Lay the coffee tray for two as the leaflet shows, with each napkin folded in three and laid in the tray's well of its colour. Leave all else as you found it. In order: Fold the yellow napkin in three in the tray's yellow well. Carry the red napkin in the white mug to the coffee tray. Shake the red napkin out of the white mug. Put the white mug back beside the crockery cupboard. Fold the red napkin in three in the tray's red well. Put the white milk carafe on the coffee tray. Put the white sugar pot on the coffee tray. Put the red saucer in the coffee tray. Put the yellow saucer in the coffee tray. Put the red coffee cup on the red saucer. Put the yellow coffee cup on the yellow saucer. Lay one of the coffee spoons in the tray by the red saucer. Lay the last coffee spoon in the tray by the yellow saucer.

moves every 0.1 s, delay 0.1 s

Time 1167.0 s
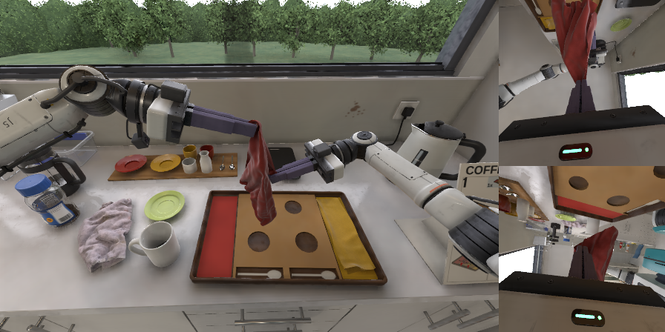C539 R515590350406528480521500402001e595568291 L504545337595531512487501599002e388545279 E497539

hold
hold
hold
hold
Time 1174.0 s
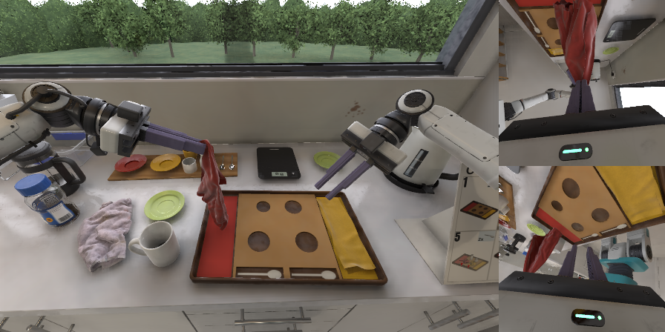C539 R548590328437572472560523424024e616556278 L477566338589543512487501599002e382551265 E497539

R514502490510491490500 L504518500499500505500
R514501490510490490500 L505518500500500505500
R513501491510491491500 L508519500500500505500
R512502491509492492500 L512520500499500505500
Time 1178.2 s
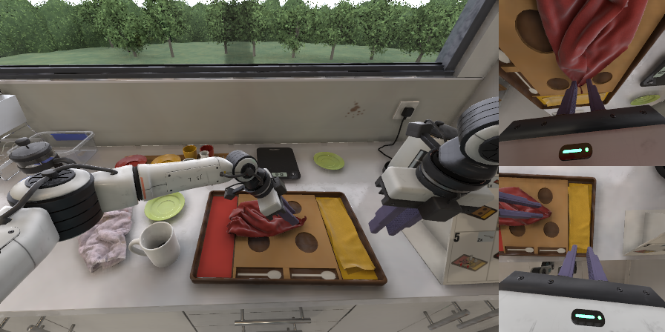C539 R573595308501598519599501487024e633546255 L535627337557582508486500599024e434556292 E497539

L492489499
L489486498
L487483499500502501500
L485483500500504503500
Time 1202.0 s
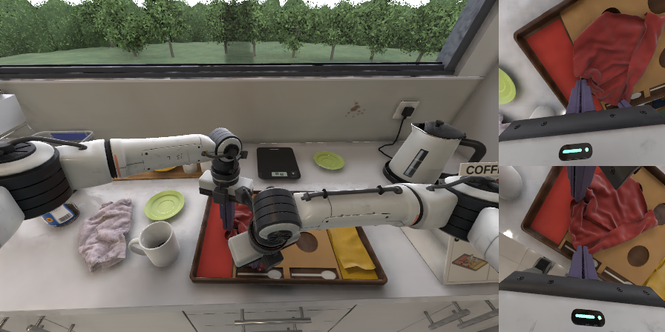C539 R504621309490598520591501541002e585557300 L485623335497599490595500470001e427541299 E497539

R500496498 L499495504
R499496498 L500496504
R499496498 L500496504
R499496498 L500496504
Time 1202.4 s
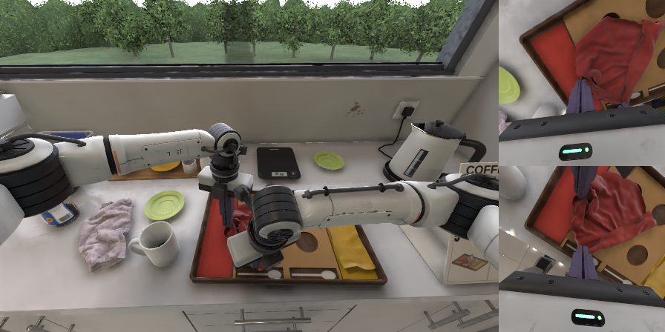C539 R504620309490598520591501542002e585557300 L485622337497599490595500470001e428541299 E497539

R499495498 L499496504
R498495498 L499496504
R498496498 L499496504500499501500
R498497499500501500500 L500497504501498501500
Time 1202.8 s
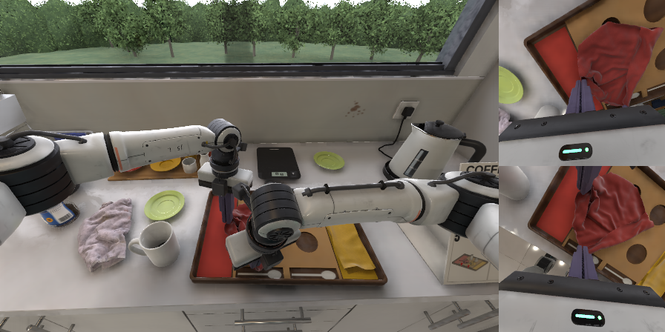C539 R504621302490598520591501542002e585559295 L486623333497599490596500471001e430543293 E497539

R498497499501502501500 L500498505501497500500
R497497499502503501500 L500498505501497499500
R497498498502503500500 L501497505502497499500
R497498498502503500500 L500497506502496500500
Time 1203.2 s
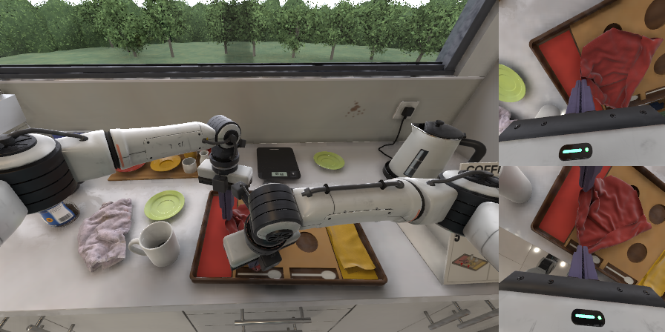C539 R503619301490597522592501539002e583559295 L486622335497600491597500475001e430542293 E497539

R498497499502503501500 L500497506501496500500
R497497499502503501500 L500498506501496500500
R497498499502503501500 L500498506502496500500
R496499499 L500498505502497500500
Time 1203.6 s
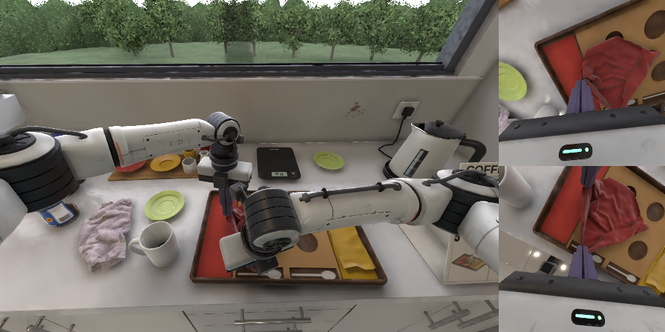C539 R502618301490596525594501535002e582559296 L486621338498600493598501481001e430542293 E497539

R497499498501502500500 L500498505502497500500
R497498499502503500500 L500499506501496500500
R496498499502503501500 L500499506501496499500
R496498499502503501500 L500498506502497499500
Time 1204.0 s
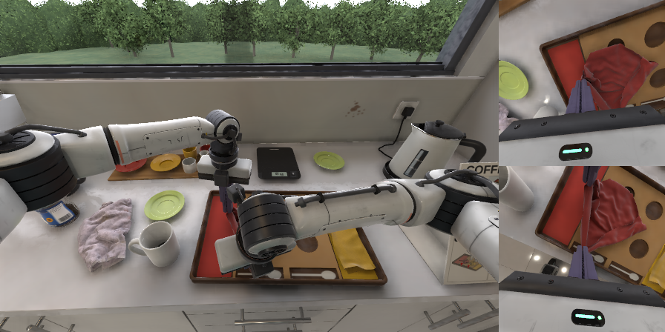C539 R500618300490595528595500531002e579560296 L486620340498600495599501486001e431542293 E497539

R497498498502503501500 L500498506502497500500
R497499498501503500500 L500498506502496500500
R497499498501503500500 L500499507502496500500
R497498498501502501500 L499498508502497500500
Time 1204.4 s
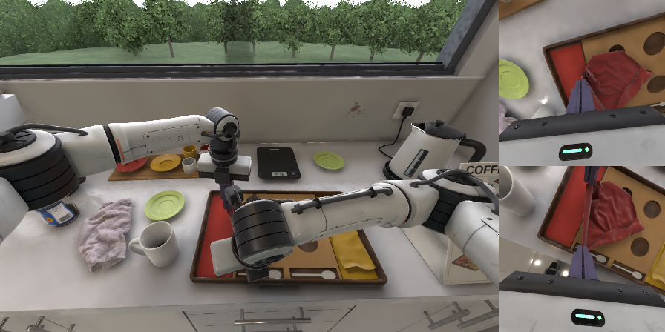C539 R498614306491595531596501526002e576557302 L485616348499600498600500490001e430538299 E497539

R497498497501502501500 L499498507502497500500
R497499497501503500500 L499498507502496500500
R497500497501502500500 L499498507502496500500
R499500497
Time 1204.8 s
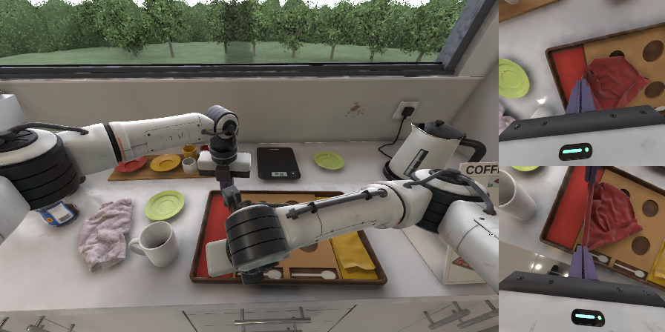C539 R496613306491593535597501522002e573557303 L485615350500600498600500495001e431538299 E497539

L499499505
hold
hold
hold
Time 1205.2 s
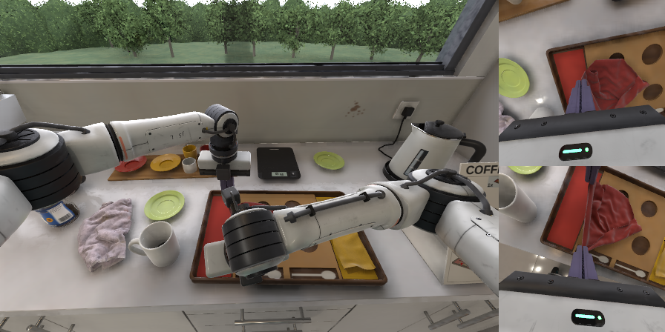C539 R496613306491593536598501522002e574557303 L486615350500600498600500496001e431538299 E497539

R500502496 L498501505
R500504497498500499500 L498503506
R500508499 L498505508
R501511501 L497507510503500501500
R501513502 L497508511
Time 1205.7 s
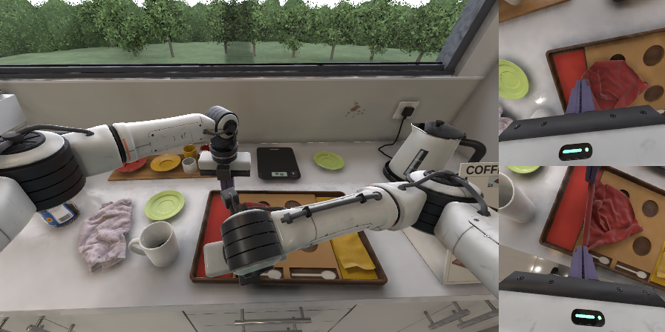C539 R496615307491593536598501522002e574558302 L485617352500600499600500496001e433539299 E497539

R500514501497499499500 L497509512
R500514501 L497509512
R500512500e500502499 L497508511
R500509499 L497505510
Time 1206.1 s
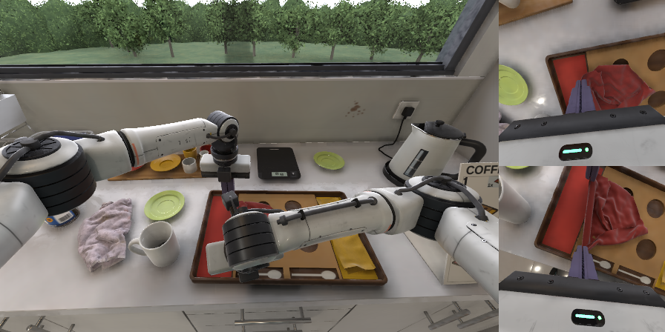C539 R497624304492593535597500522002e575563296 L486624349500600499600500496001e437545294 E497539

R500506497 L497503508
hold
R501503495497500499500
hold
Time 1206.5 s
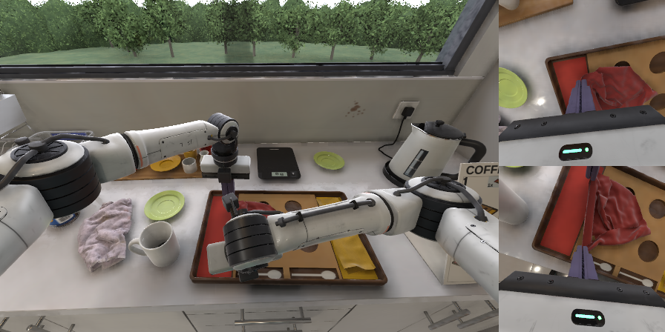C539 R497625305492593535598500522002e575563296 L486625350500600499600500496001e437545294 E497539

hold
R500500500500500500500
hold
hold
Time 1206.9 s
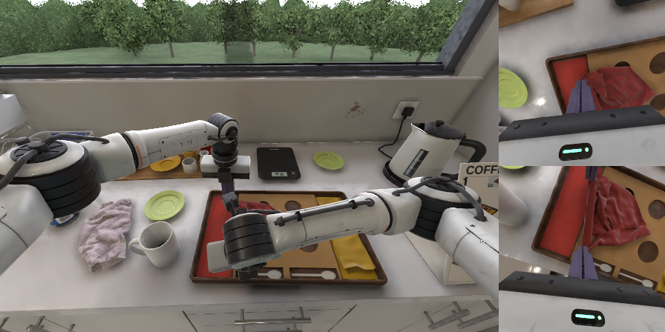C539 R495622311492593536598500521002e574560302 L485622356500600500600500496001e436542300 E497539

hold
R501501496498500500528
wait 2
R500501498499499499500
L500501500501500500500
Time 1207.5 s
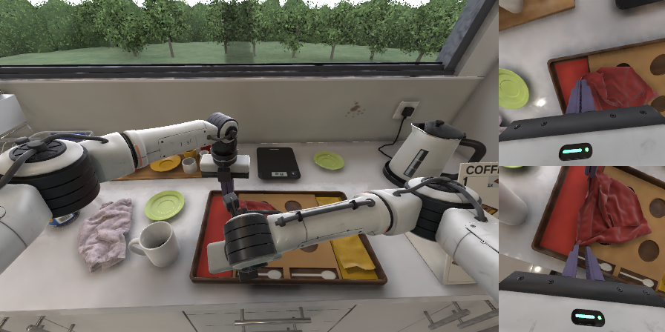C539 R497625305492594534598501522030e575564296 L485625351499600501600501497001e437545294 E497539

R500500500
hold
hold
R501495496499500500500
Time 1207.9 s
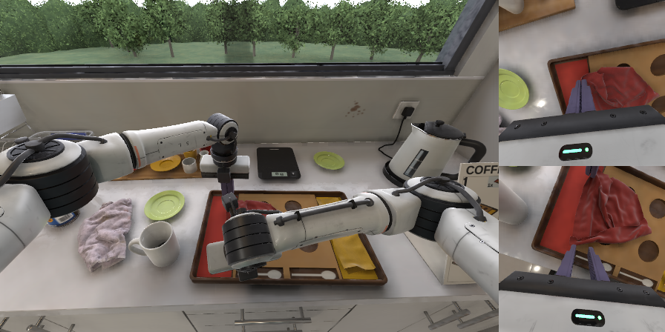C539 R497625305492594534597500522030e575563296 L485625351499600502600501497001e437545294 E497539

R502490492498500500500
R505483493
R509478497499498500500
R516481506497496499500
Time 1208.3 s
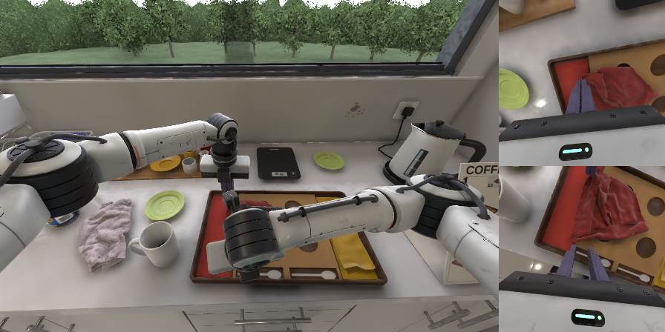C539 R498620302492594533597501523030e577561297 L485625351499600502600501497001e437545294 E497539

R524488514495494498500
R528491519494493498500
R529492520494493499500
R529493520494493499500
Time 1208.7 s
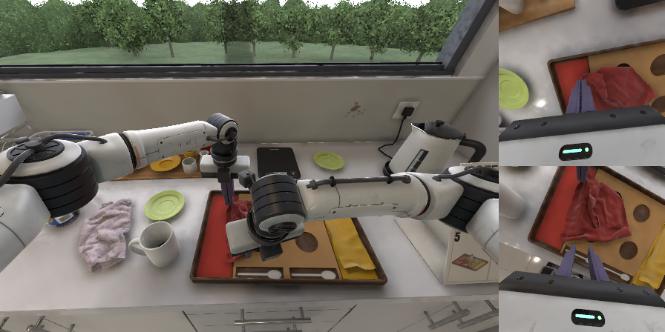C539 R509614308491597525595501532030e591556294 L485625351499600502600501497001e436545294 E497539

R529494520494493498500
R527496522495493498500
R524499524495493498500
R520503527496493498500e506493498
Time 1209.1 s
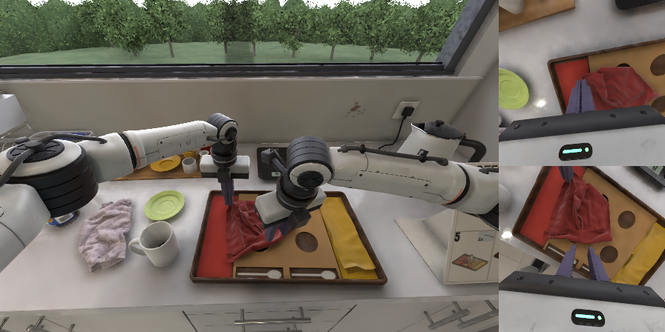C539 R520609323491598515591502541030e598550295 L484622357499600502600501496001e435542300 E497539

R516506530496493497500
R514507531497493497500
R512508528497494498500
R509506521498496499500
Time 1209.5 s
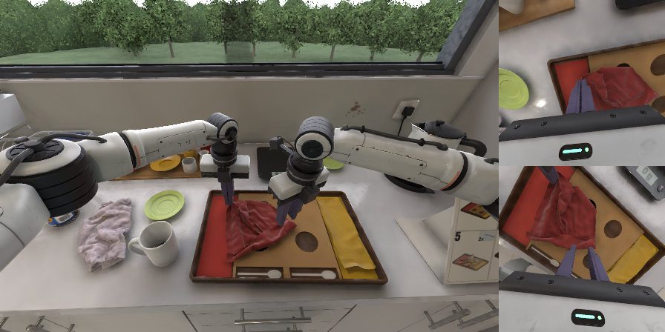C539 R527611336493599508586502551030e597548296 L484622357499600502600501496001e435542300 E497539

R505504513499497499500
R502502506
R501501502
hold
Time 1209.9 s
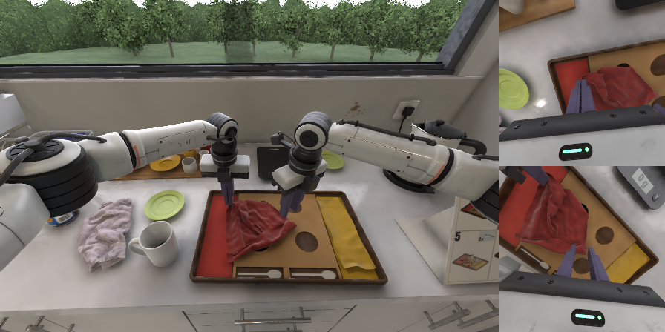C539 R529616336494600506584502554030e597552292 L485625351499600502600501497001e436545294 E497539

hold
hold
R500502501
R501505501499499499496
R501506501
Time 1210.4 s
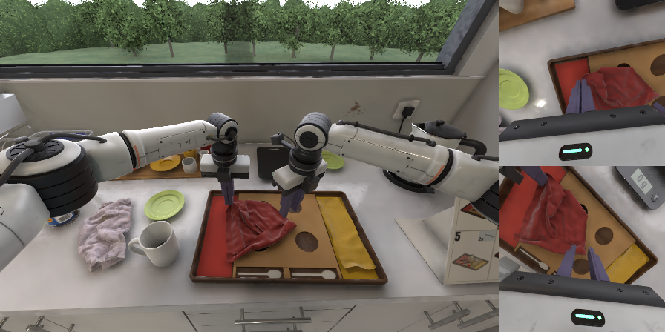C539 R529613342495600505584502554030e595549297 L485622357499600502600501496001e435542300 E497539

R500506501
R500505501499500499506
R500505501499499499500
R500505501499499499500
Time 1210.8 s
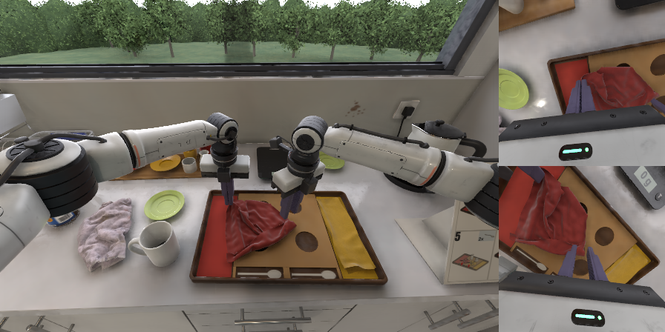C539 R529616342496600504583501555026e594550298 L484622357499600502600501496001e435542300 E497539

R501506501
R501505501499500499500
R501505501499499499500
R500505501499499499500
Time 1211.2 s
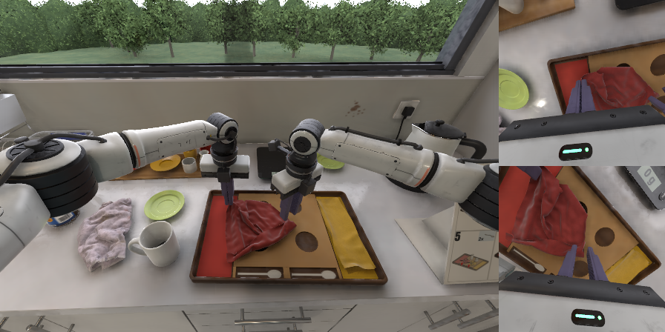C539 R529618342497600502583501556026e593551298 L484622357499600502600501496001e435542300 E497539

R500506501
R500506501499500499500
R500506501499499499500
R500505501
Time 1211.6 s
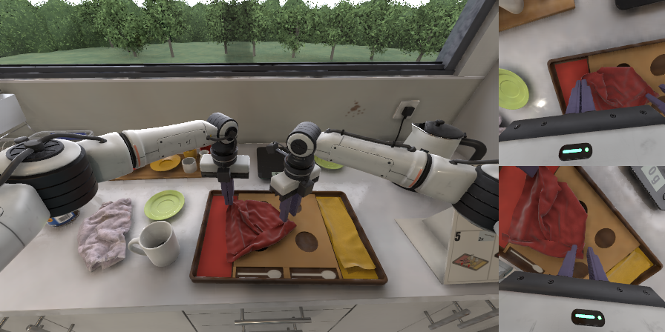C539 R529621343499600501582501557026e591552299 L484622357499600502600501496001e435542300 E497539

R501505501
R501506501
R500506501
R500505500
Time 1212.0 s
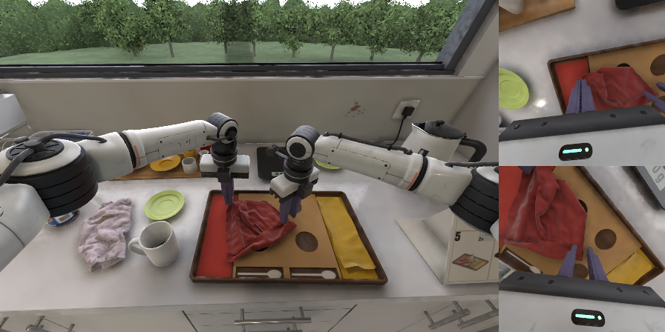C539 R530623343499600501582501557026e591553298 L485622357499600502600501496001e435542300 E497539

R500505500
R500506500
R500505500
R500503500
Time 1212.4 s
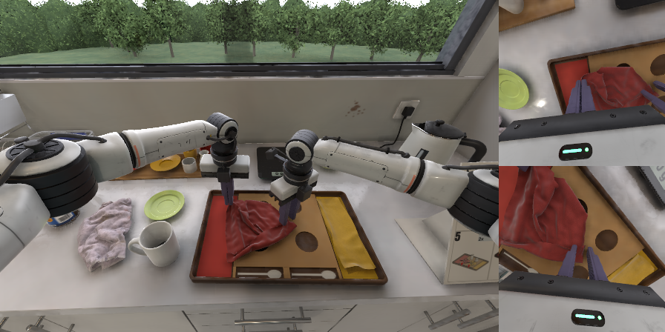C539 R530626343499600501582501557026e591554298 L484622357499600502600501496001e435542300 E497539

R500502500
hold
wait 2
R500499500500500500474
R500498500
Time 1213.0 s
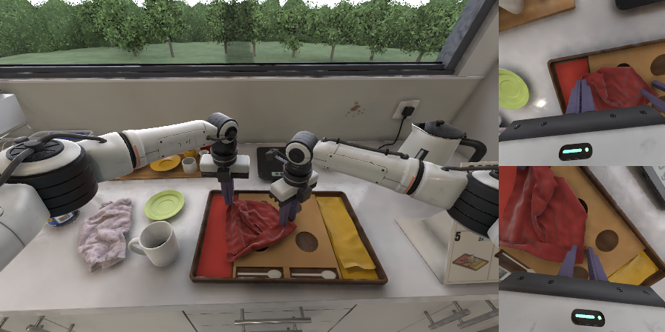C539 R530629338499600501582501557026e592558293 L485625351499600502600501497001e436545294 E497539

hold
R500499500
hold
hold
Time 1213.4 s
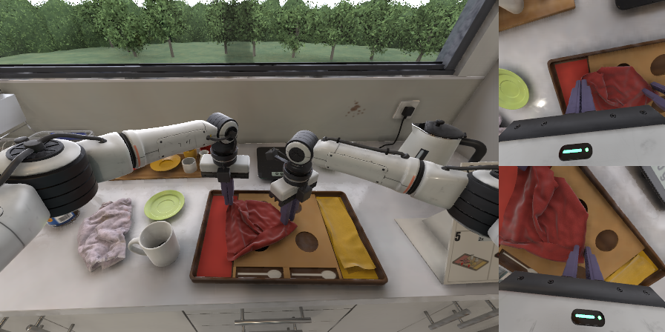C539 R530625343499600501582501557002e591554298 L485622357499600502600501496001e435542300 E497539

hold
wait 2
R500498499501500501500
R501495498502501502500
R502491497504501503500
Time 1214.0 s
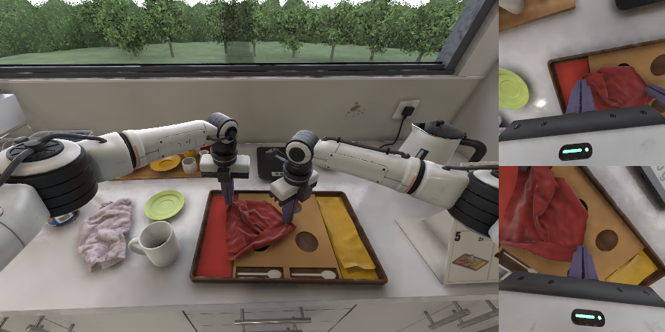C539 R530628337498600502582501557002e594557292 L485625351499600502600501497001e436545294 E497539

R503487497506501504500
R503486497506502504500e519492491
R503486496506502504500
R502489497504501503500
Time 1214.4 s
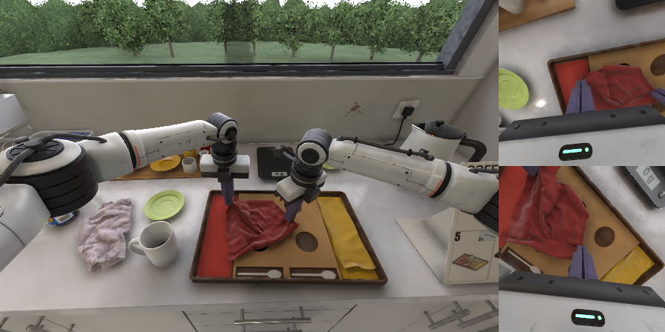C539 R532622336492599511584501555002e601555289 L485625351499600502600501497001e437545294 E497539

R502494498503501502500
hold
R500499500
hold
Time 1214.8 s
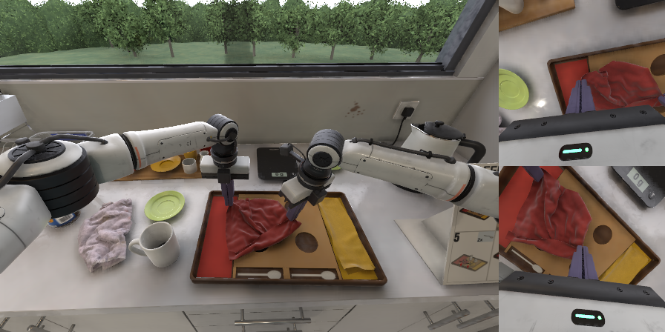C539 R532621335490598515584501554002e604555287 L485626351499600502600501497001e437545294 E497539

hold
hold
R501500498
R502500496500499501500
R503500496501499501500
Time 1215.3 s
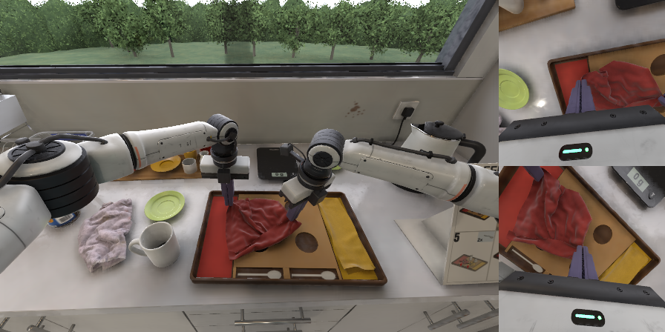C539 R533621334489598515584501554002e605555287 L485626351499600502600501497001e437545294 E497539

R503500496
R503500495500499500500
R503500495500499500500
R503500495
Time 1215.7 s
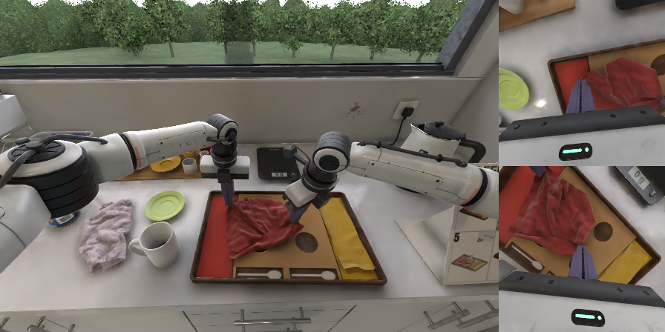C539 R534621333489598516583501556002e607555285 L485626351499600502600501497001e437545294 E497539

R503500495501499501500
R503500495
R503500496
R503500496500499500500
